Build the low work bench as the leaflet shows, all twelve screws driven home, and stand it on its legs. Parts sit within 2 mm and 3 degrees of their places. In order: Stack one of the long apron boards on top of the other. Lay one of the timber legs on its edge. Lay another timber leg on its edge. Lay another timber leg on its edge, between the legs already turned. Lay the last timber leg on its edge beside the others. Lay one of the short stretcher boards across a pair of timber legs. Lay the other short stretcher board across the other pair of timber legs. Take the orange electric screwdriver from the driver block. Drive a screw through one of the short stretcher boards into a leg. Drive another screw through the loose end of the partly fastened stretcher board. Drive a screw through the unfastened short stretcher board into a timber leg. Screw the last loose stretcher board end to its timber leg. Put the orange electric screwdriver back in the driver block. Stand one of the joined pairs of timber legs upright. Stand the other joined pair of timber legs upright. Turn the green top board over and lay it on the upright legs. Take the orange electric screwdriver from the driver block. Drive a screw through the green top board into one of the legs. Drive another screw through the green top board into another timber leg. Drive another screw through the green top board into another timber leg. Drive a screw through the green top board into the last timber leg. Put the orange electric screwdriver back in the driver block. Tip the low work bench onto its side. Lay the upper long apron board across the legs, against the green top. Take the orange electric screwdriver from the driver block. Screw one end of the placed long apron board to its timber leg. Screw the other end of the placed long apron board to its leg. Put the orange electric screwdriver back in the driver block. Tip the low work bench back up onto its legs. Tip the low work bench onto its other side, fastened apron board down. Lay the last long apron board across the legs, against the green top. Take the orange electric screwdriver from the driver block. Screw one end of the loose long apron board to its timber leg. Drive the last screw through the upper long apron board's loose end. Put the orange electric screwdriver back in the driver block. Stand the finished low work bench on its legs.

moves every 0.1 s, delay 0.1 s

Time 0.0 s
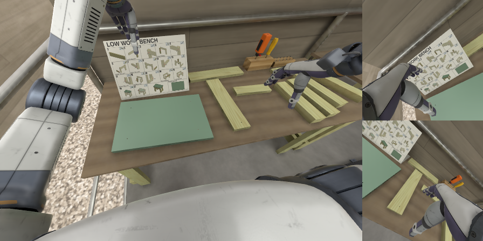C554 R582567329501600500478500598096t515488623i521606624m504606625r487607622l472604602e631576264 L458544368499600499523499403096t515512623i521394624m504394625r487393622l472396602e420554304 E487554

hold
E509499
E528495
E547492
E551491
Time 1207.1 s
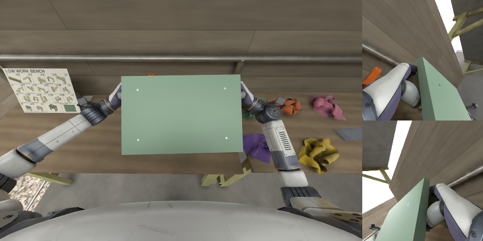C552 R541577354400499498499458591054t512514625i522581627m503585630r488595622l472600605e599618256 L457579354600502501500539408050t507487625i527424626m504419625r488404621l472402606e370584260 E500552

R496503534492501499500t510545486e503486528 L501503533494500499500t514451485i497517497
R498505535492501499500 L500505533493500499500
R499506535491501500500t509545486l501497501 L500506533492500499500t510451484i496519496
R499507535491500500500i499484498l501498501 L501508533492500499500t509452485
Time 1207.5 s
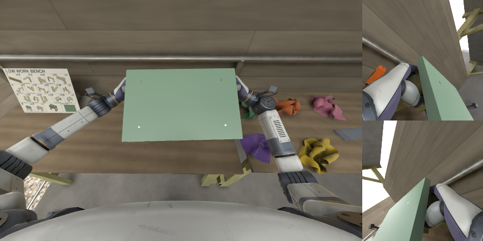C552 R540579366400501498498466594054t515515625i521583627m502585630r488595622l472599605e599614267 L457581366600502501500533405050t511486625i528422626m504419625r488404621l472403606e374584270 E500552

R499509534491500500500t507545485l501500500 L500510534492500499500t507453485
R500510533490500499500t507545485 L500511534491499500500i497521496m501521495
R500511532490500499500t506545485l500499501 L500512533491499500500t505453485i497522496
R500511532490500500500t506545485m501483498 L500512531491499500500t503453485l500501500
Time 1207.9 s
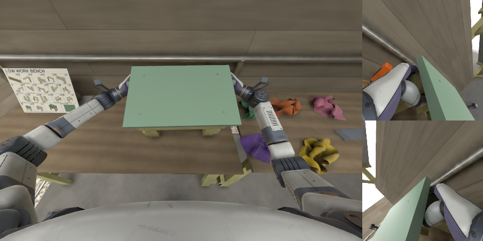C552 R540585382400501498498479598053t518517625i521585626m502586630r487596622l472599605e596609278 L457587381600501501501519402050t513485626i527420626m503418625r488404621l472403606e380582280 E500552

R500512532489500500500 L500513530490500500500
R500513530489501500500t505545484l499500500 L500514529490500500500t501454484
R500512527489501500500t505545484i501481499 L500512526491500500500t501455485m502522494
R500510523490500500500 L501509522492500500500t500455485
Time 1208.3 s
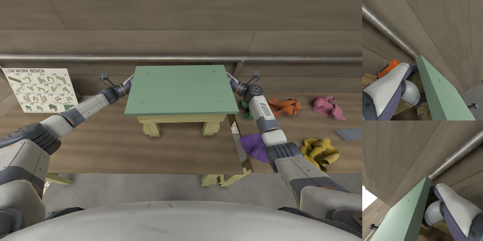C552 R540590394400501498498492600053t519518626i520586626m501587630r487596622l472598605e591603289 L456593393600501501501506400050t513484626i527419626m503418626r488404621l473404606e387580290 E500552

R500507517493500499500 L501506516494500500500t499455485
R501504511495500500500 L501503511496500500500i498524496
R501502507497500500500t505545483 L501502507498500500500t499455485
R501501504497501500500 L501500505499500500500
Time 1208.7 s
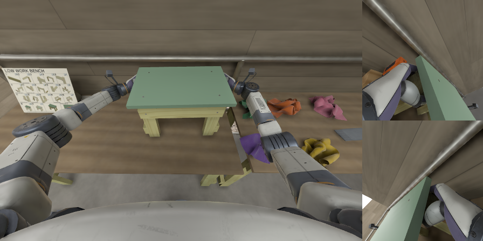C552 R540596402400501498498504600053t518519626i521587627m501587630r487596622l471599605e586598296 L456599401600501501501493400050t512484626i527419626m504418626r488404621l473404606e394578297 E500552

R501500503t505546482l501497501 L501500504t498454484i498523496
R499502503m502480497l501498501 L502501504501500500500
Rt506543484 Li497522496
R496503502499501499500t506541484i499478498
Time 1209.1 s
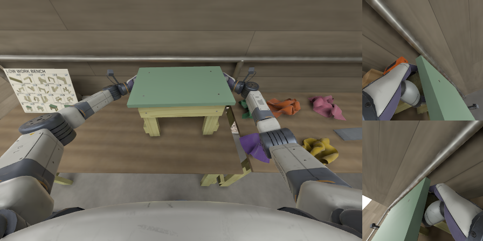C552 R540596404400500497497506600053t518521625i522589627m502590631r487595622l472599605e584595300 L456599403600501501501491400050t511484625i529420626m504418625r488404621l473404606e397578300 E500552

Rt505542484l500498501
hold
Rt505543484
hold
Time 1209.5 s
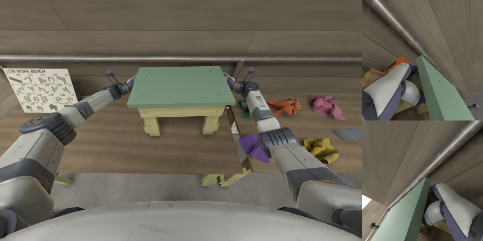C552 R540596405400501497497506600053t519521625i522588626m502590630r487595622l472600605e584595300 L456599403600501501501491400050t511484625i528420626m505418625r488404621l473404606e397578300 E500552

Rl500497501 Li497521496
Rt503523495i499489500m501489499l500499501 Lt498475495i499511499m501511498
Rt500501500i500501500m500500501l500501500 Lt500501500i500501500m500501500
Rt500498500i500502500m500500501r500502500l500503499 Lt500502500i500498500m500498500r500498500l500498499
Rt500497500i500504501m500499500r500505500l500503498 Lt500503500i501496500m500496500r500495500
Rt500486499i500511499m500504498r500511500l500504498 Lt501511499i499490500m500489500r500489500l500496498
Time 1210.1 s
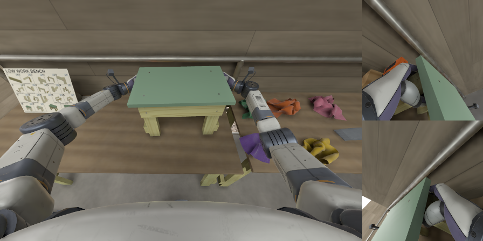C552 R540596405400501498498506600057t518518625i522590626m502590631r487597622l472601604e585595299 L456599403600501501501492400055t511488626i529419626m505417626r488403622l473403606e397578300 E500552

Rt499479499m501511496r500506500 Lt503521498i496482499m500481500l500492496
Rt498483499i499507499m502513496r500499500 Lt503515499i495489499m499488500l500496498
Ri499501500m501510497r500493500l500498501 Lt502505499i495496499m499498499l500502501
Rt498498500i499497500m501506498r500493500l500496502 Lt501498500i496501500
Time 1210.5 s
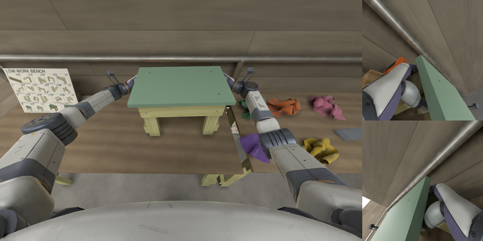C552 R540597405400501498498506600088t517499624i522602625m503602627r487602622l472604602e585596299 L456599404600501501501492400089t514505624i525403626m504401626r488393622l473397603e397578300 E500552

Ri500495500l500495503 Lm500503500r500502500l499504503
Ri500497499m500500499l500495502 Lt501499500r500505500l500504502
Ri500498500m500497500l500497501 Lr500507500
R500500500i500499500m500494500l500497502 L499500500r500508500l500501501
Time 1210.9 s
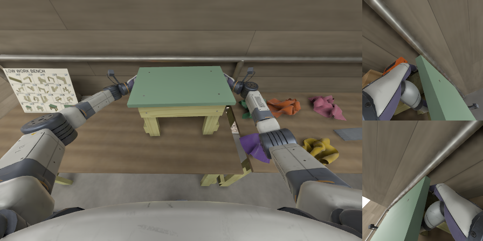C552 R540597405400501498498506600088t515498625i521596625m504605625r487596622l472599605e585596299 L456599404600501501501493400084t515503624i521404626m504404625r488397622l472403606e397578300 E500552

R501500500m500492500l500498502 L498500499l500501501
R504500500l500497502 L495500499l500499500
R509500500 L490500499
R517500499 L483500499
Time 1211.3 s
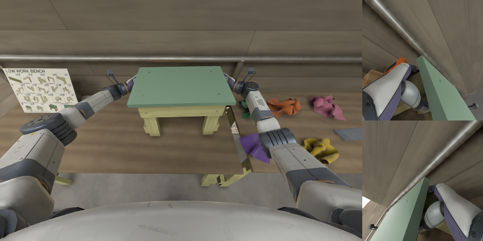C552 R541597405400501498498506600083t515498625i521595625m504597625r487596622l472597606e585595299 L455599403600501501501492400083t515502624i521404626m504404625r488404622l472403606e397578300 E500552

R525501499l500498501 L476500499
R530501500l500501500 L472500500
R532502501 L470500500
R532501498 L469500497
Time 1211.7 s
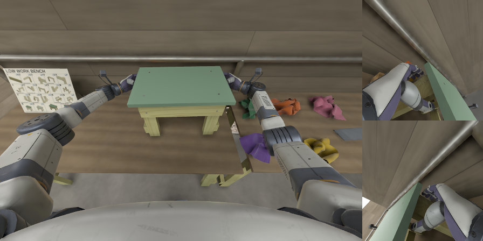C552 R551597405400501498498506600083t515498625i521595625m504596625r487596622l472595607e587593300 L445599403600501501501493400083t515502624i521404626m504404625r488404622l472403606e396577299 E500552

R531499491 L469500490
R529497480501500500500e525508481 L471498479501500500500
R525497468502500500500 L473496467503500500500
R521497458504500500500 L478495456504500500500
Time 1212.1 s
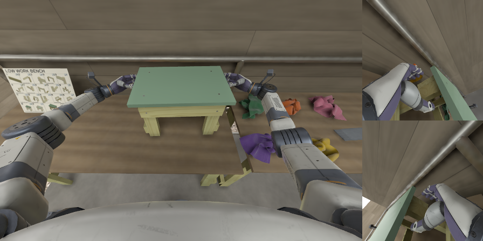C552 R562597401400501498498506600083t515498625i521595625m504596625r487596622l472595607e593592297 L434599399600501501501493400083t515502624i521404626m504404625r488404622l472403606e391576295 E500552

R517496450506500501500 L484495448506500500500
R514494446508500501500 L488493444508501499500
R511492444508499501500e526518445 L489492443508501499500
R510492447508499500500 L489491445508501500500
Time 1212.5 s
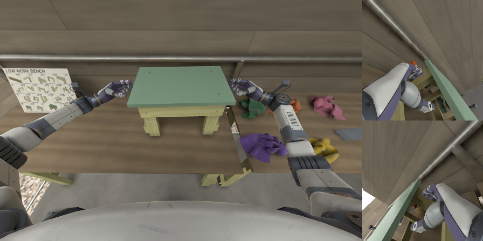C552 R570595380400501499499497600083t515498625i521595625m504596625r487596622l472595607e605602278 L427597377600501501501502400083t515502624i521404626m504404625r488404622l472403606e374575277 E500552

R508492451508499500500 L490492449508500500500
R507493460507499501500 L492494459506500500500
R506495472505499501500 L494496471504501499500
R504497485 L497498484503501499500
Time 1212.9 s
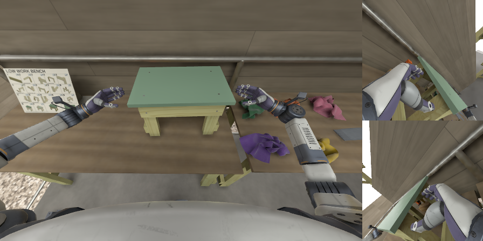C552 R573592361400501499498487599083t515498625i521595625m504596625r487596622l472595607e613607259 L423594358600501502502512401083t515502624i521404626m504404625r488404622l472403606e364571259 E500552

R502499494 L499500494
R500500499500500500500
hold
L500500500
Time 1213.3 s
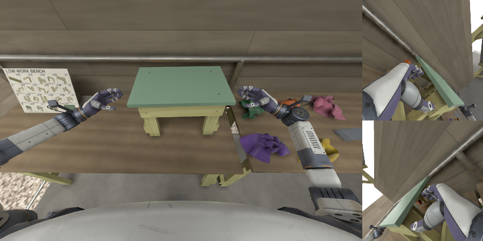C552 R574592358400501498498486599083t515498625i521595625m504596625r487596622l472595607e613607254 L422593355600500502502514401083t515502624i521404626m504404625r488404622l472403606e363570255 E500552

hold
hold
hold
hold
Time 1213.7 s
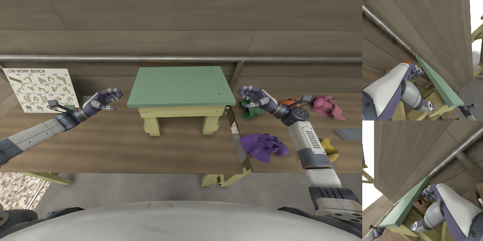C552 R574592358400501498498486599083t515498625i521595625m504596625r487596622l472595607e613607254 L422593355600500501501514401083t515502624i521404626m504404625r488404622l472403606e363570256 E500552

hold
hold
hold
hold
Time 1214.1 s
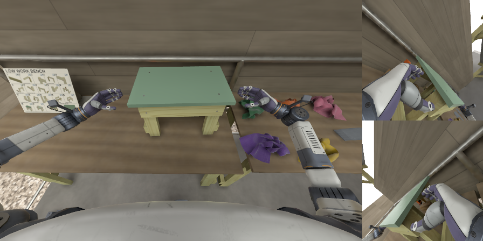C552 R574592358400501498498486599083t515498625i521595625m504596625r487596622l472595607e613607254 L422593355600500501501514401083t515502624i521404626m504404625r488404622l472403606e363570256 E500552

done
